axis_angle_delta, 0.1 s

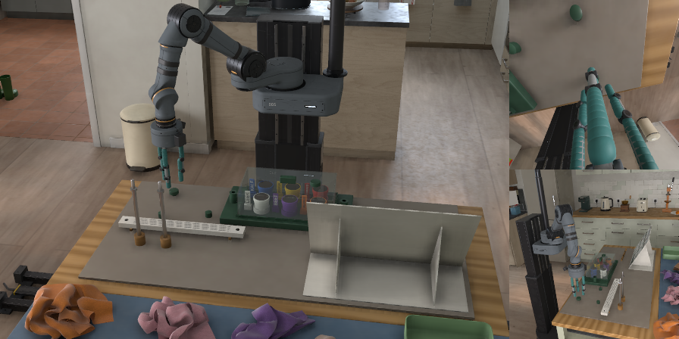R 409 -320 74, 0 0 -100, 50 -87 0, 48. Base. Camera 2207 321 1141, -86 -17 -48, -19 98 -2

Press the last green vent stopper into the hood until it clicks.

position: 0.0 0.0 -0.2; rotation: -0.77 -0.64 -0.08 0.2
base: 0.0 0.0 0.0
